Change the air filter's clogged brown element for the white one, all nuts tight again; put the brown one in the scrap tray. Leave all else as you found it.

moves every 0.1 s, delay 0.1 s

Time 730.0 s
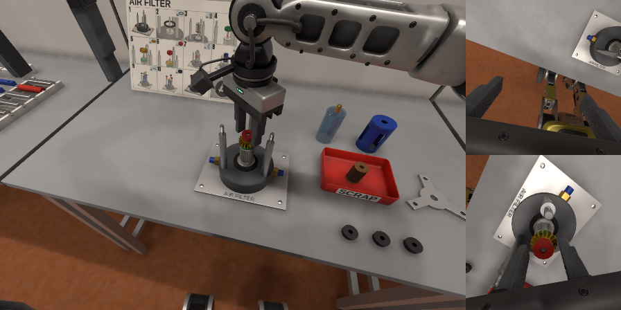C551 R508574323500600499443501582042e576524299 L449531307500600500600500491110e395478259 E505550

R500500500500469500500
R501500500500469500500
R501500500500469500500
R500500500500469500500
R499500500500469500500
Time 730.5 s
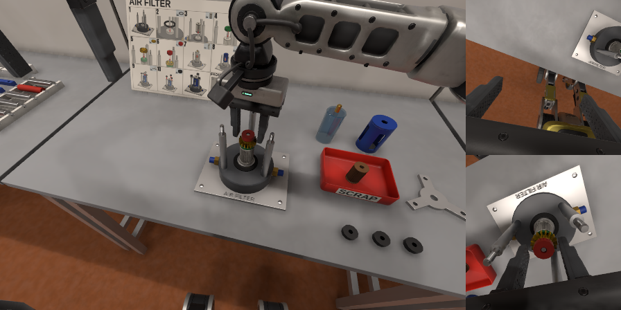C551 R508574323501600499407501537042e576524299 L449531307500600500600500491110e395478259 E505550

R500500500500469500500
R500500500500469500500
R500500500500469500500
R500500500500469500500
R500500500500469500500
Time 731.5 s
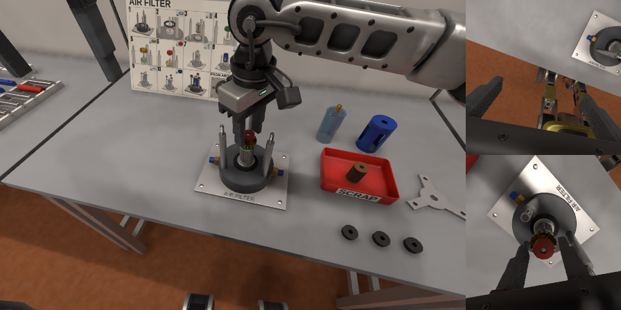C551 R508574323501600501433501426042e575525299 L449531307500600500600500491110e395478259 E505550

R499500500500469500500
R499500500500469500500
R499500500500473500500
R500500500500485500500
hold
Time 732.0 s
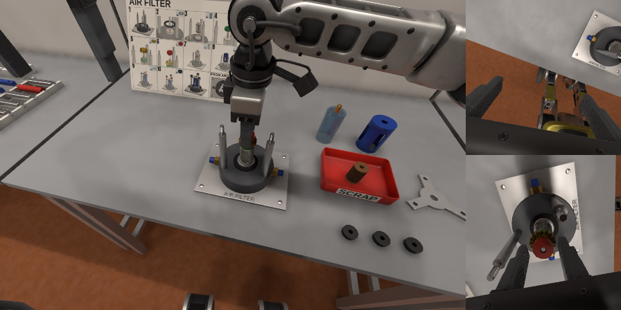C551 R508574323501600501483501401042e576526299 L449531307500600500600500491110e395478259 E505550

hold
hold
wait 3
R500500500500500500496
hold
R500500500500500500496
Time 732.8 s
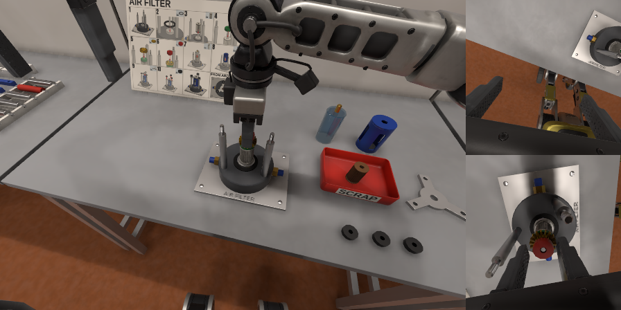C551 R508574323501600501486501401038e576526299 L449531307500600500600500491110e395478259 E505550

hold
R500500500500500500496
hold
R500500500500500500496
hold
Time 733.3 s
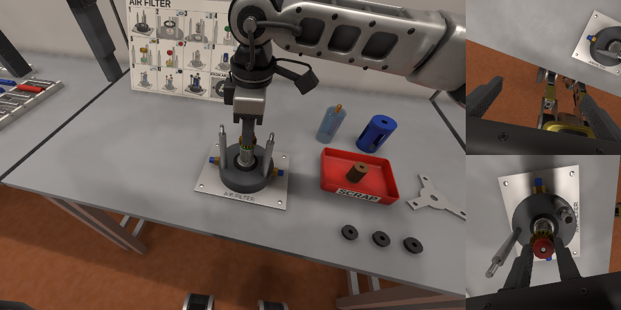C551 R508574323501600501487501401030e576526299 L449531307500600500600500491110e395478259 E505550

R500500500500500500496
hold
R500500500500500500496
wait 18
R500500500500506500500
R500500500500522500500
R500500500500535500500
R500500500500539501500
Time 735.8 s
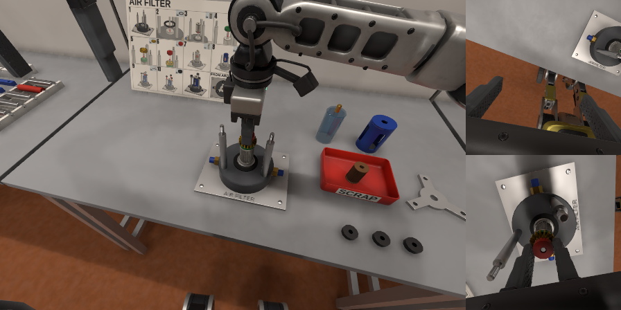C551 R508574323501600501473501404027e576526299 L449531307500600500600500491110e395478259 E505550

R500501500500540501500
R500501500500540500500
R501501500500540500500
R501500500500540500500
R500500500500540500500
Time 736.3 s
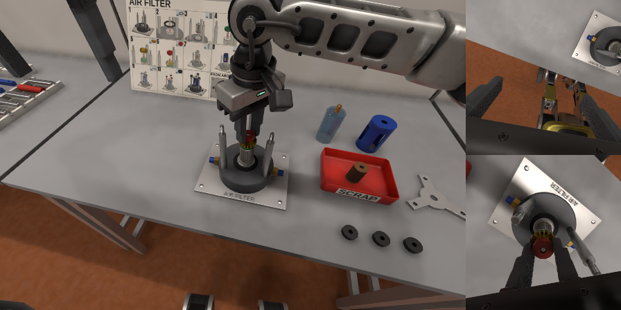C551 R508574323501600501419501441027e576526299 L449531307500600500600500491110e395478259 E505550

R500500500500540500500
R500500500500541500500
R500500500500541500500
R501500500500540500500
R500500500500540500500
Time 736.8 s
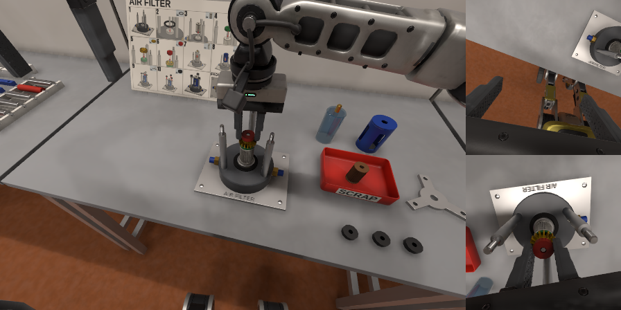C551 R508574323501600500402501520027e575525299 L449531307500600500600500491110e395478259 E505550

R500500500500540500500
R500500500500540500500
R500500500500540500500
R500500500500540500500
R500500500500540500500
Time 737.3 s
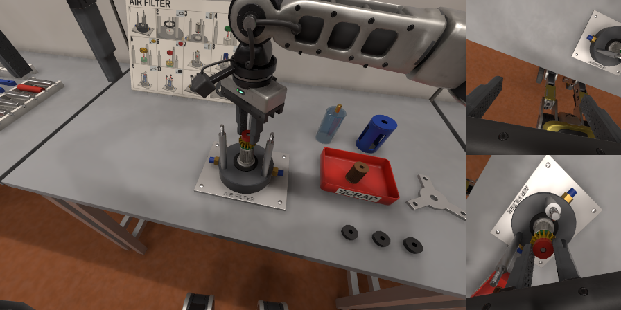C551 R508574323501600499441501581027e575525299 L449531307500600500600500491110e395478259 E505550

R500500500500540500500
R500500500500541500500
R500500500500534500500
R500500500500519500500
hold
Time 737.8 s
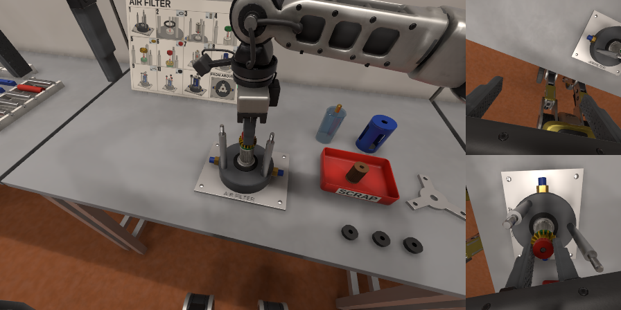C551 R508574323500600499508501600027e576524299 L449531307500600500600500491110e395478259 E505550

hold
R500500500500500500515
hold
hold
hold
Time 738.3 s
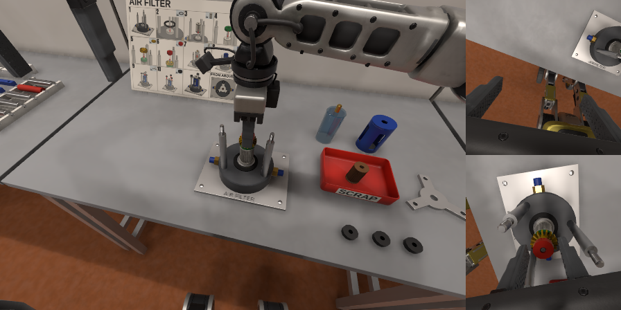C551 R508574323500600499514501599042e576524299 L449531307500600500600500491110e395478259 E505550

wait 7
R500500500500500500496
hold
R500500500500500500496
hold
R500500500500500500496
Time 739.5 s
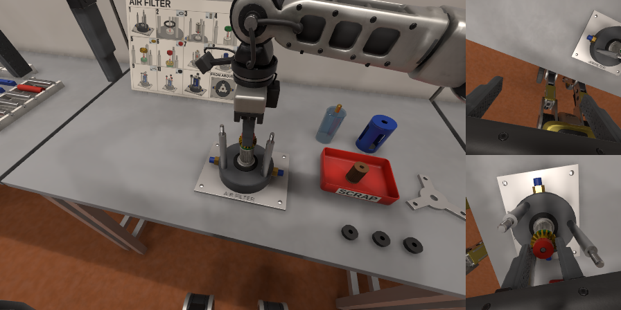C551 R508574323500600499514501599034e576524299 L449531307500600500600500491110e395478259 E505550

hold
R500500500500500500496
hold
R500500500500500500496
hold
R500500500500500500496
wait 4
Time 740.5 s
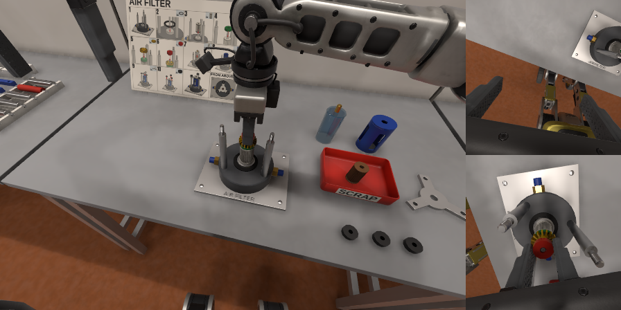C551 R508574323500600499514501599027e576524299 L449531307500600500600500491110e395478259 E505550

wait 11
R500500500500500500515
hold
hold
hold
hold
hold
hold
hold
hold
hold
hold
R500500500500495500500
R500500500500483500500
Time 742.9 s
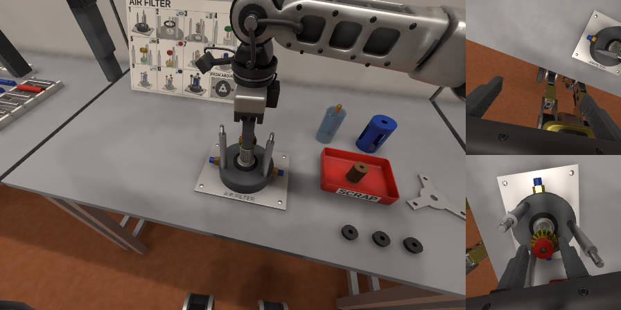C551 R508574323500600499514501599042e576524299 L449531307500600500600500491110e395478259 E505550

R500500500500473500500
R500500500500470500500
R500500500500469501500
R500500500500469501500
R500500500500469500500
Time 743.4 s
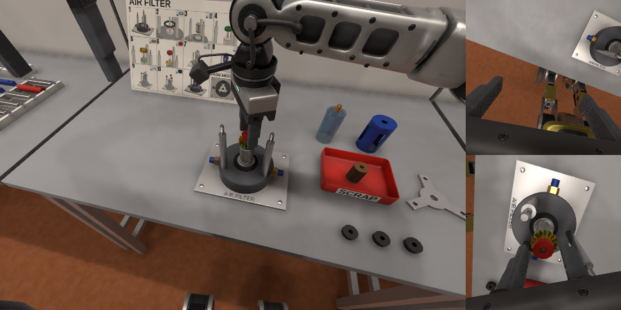C551 R508574323500600499469501595042e576525299 L449531307500600500600500491110e395478259 E505550

R500500500500469500500
R500500500500469500500
R500500500501469500500
R500500500501469501500
R500500500500469501500
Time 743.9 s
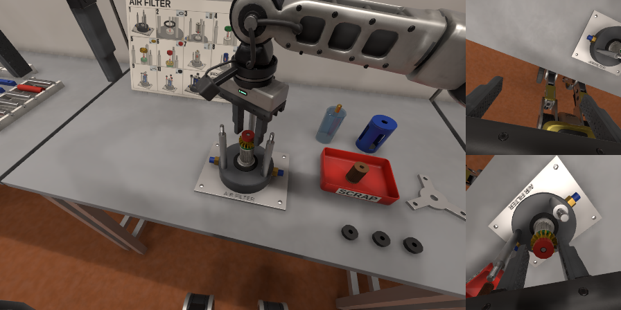C551 R508574323500600499422501563042e576525299 L449531307500600500600500491110e395478259 E505550

R500500500500469500500
R500500500500469500500
R500500500500469500500
R500500500500469500500
R500500500500469500500
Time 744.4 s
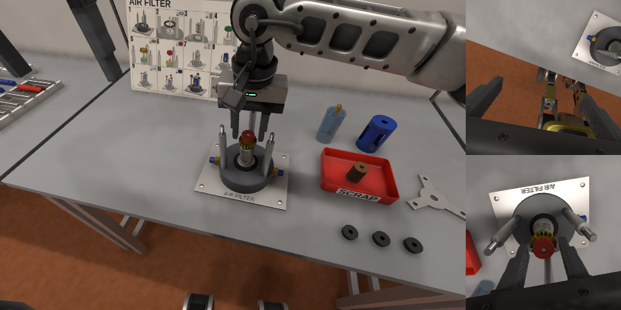C551 R508574323500600499400500509042e576526299 L449531307500600500600500491110e395478259 E505550

R500500500500469501500
R500500500500469501500
R500500500500469500500
R499500500500469500500
R499500500500469501500
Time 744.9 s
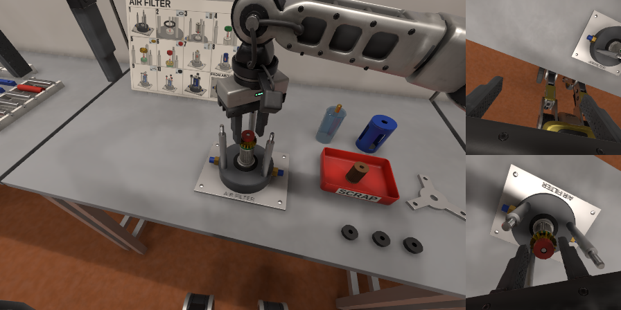C551 R508574323500600499412499453042e576526299 L449531307500600500600500491110e395478259 E505550

R500500500500469501500
R501500501501469500500
R500500500501469500500
R500500500500469500500
R500500500500469500500
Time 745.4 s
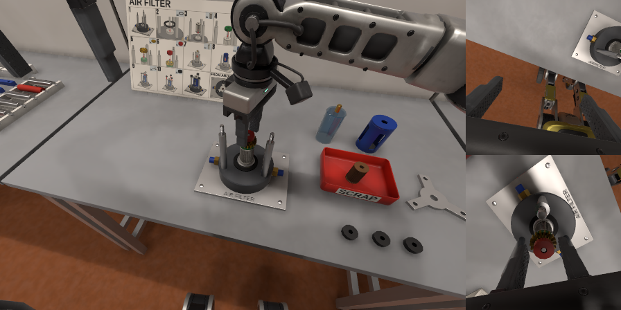C551 R508574323500600500452499412042e576527299 L449531307500600500600500491110e395478259 E505550

R500500500500473501500
R500500500500485501500
R500500500
hold
hold
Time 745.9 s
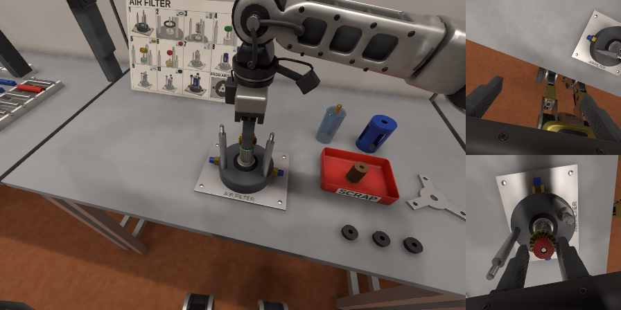C551 R508574323499600499486499401042e576527299 L449531307500600500600500491110e395478259 E505550

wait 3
R500500500500500500496
hold
R500500500500500500496
hold
R500500500500500500496
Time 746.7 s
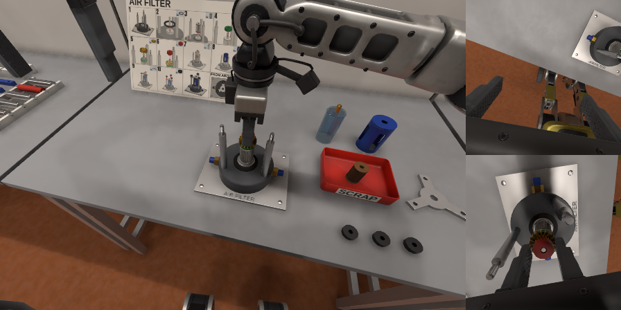C551 R508574323499600499486499401034e576527299 L449531307500600500600500491110e395478259 E505550

hold
R500500500500500500496
hold
R500500500500500500496
hold
R500500500500500500496
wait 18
R500500500500503500500
